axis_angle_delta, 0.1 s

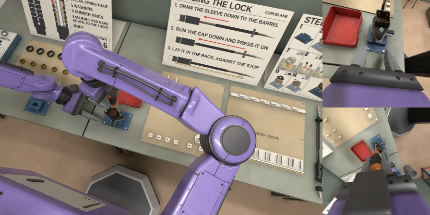R 397 12 235, 0 -2 -100, -98 21 0, 30. L 391 112 34, 6 -76 -64, -100 -8 0, 50. Base. Camera 218 -217 787, 34 13 -93, 34 -94 0

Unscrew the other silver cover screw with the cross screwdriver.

right position: 0.0 0.1 0.0; rotation: 0.63 0.37 0.68 0.9; gripper: 0.0
left position: 0.1 0.0 0.0; rotation: -0.42 0.91 -0.01 0.1
base: 0.0 0.0 0.0
